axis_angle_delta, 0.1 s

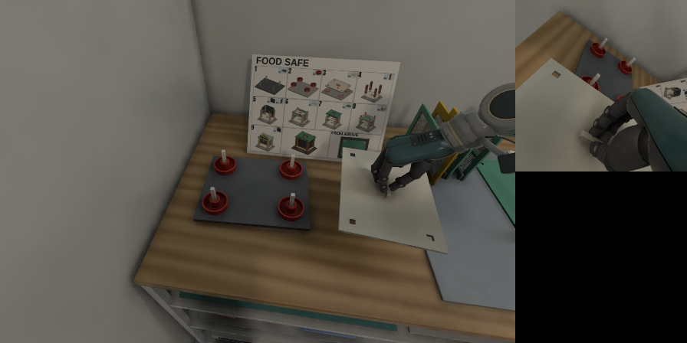R 428 -335 155, -1 4 -100, 40 92 3, 1, tips 14 38 124, 23 54 126, 5 55 125, -10 42 56, -22 42 51. Base. Head -7 47. Camera 131 -16 558, 68 -9 -73, -13 -99 0

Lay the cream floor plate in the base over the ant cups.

position: 1.3 2.8 0.0; rotation: 0.01 0.01 -1.00 7.5; gripper: 0.0; thumb: 0.6 3.7 -2.1; index: -0.5 -2.2 -1.1; middle: 0.0 -1.8 -1.1; ring: 0.0 0.0 0.0; little: 0.0 0.0 0.0
base: 0.0 0.0 0.0
